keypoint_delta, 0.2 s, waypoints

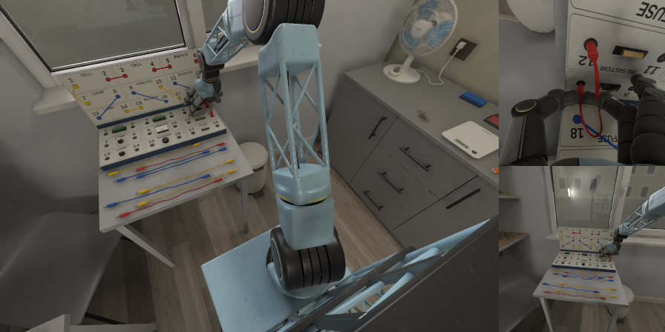R -213 630 870, -25 91 32, -85 -5 -53, 4, tips 0 -16 159, 30 95 176, 0 11 161, -30 94 177. Base. Camera 691, 0 80 60, 100 0 0

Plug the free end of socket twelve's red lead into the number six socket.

R490494514517512469524513475t500510494i500500500m500484491r500501500 B500500499
